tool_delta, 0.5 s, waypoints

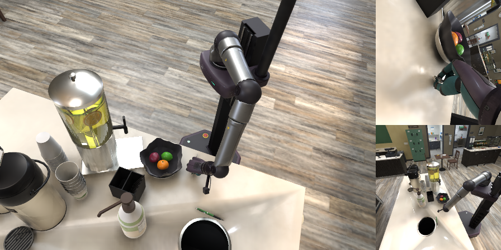R 122 1265 633, 10 95 29, -94 0 34, 0, tips 15 43 123, 16 57 125, 7 44 72, -10 40 64, -21 39 58. Camera 1282, 6 81 59, 100 -7 0

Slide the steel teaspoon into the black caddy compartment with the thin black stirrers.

R482500443t501510496i501490496m500500494r500500494l501501495
